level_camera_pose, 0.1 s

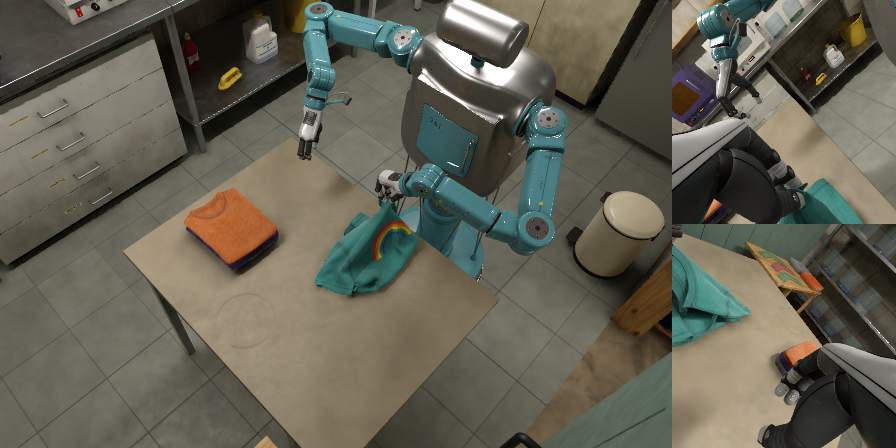R -46 1212 1124, 0 100 0, -41 0 -91, 36, tips 15 22 125, 21 72 125, 4 73 126. L 178 1215 951, -7 100 6, 73 9 -67, 0, tips 15 -31 124, 21 -47 124, 3 -44 124. Base. Camera 1381, 2 82 57, 100 -2 0
R489803531500600500459500409036t500500500i500500500m500500500 L545804488493600506573509433000t500500500i500500500m500500500 B500500500

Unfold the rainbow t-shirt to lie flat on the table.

R491804529500600500457500410036 L549800483491599507574511433000t504470488i498519490m502508496
